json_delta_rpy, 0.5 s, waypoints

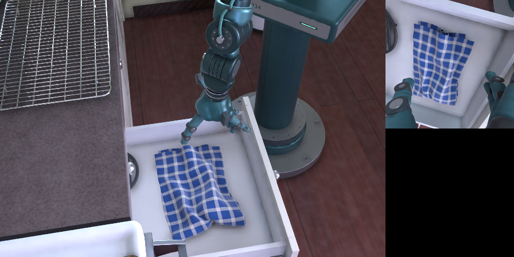R 565 52 163, 11 -8 -99, -86 49 -13, 126, tips 0 -73 144, 35 103 129, 12 71 147, -12 71 147, -35 103 129. Camera 1185 483 1102, -50 -39 -77, -59 81 -3

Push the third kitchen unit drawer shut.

{"arm": {"position": {"x": -134.5, "y": 159.3, "z": -5.8}, "rotation": {"roll": -6.5, "pitch": -9.9, "yaw": -6.3}, "thumb": {"thumb_x": 0.0, "thumb_y": 0.5, "thumb_z": 0.2}, "index": {"index_x": 0.0, "index_y": 0.1, "index_z": 0.3}, "middle": {"middle_x": 0.0, "middle_y": -0.1, "middle_z": 0.1}, "ring": {"ring_x": 0.0, "ring_y": -0.2, "ring_z": 0.1}, "little": {"little_x": 0.0, "little_y": 0.2, "little_z": -0.2}}}
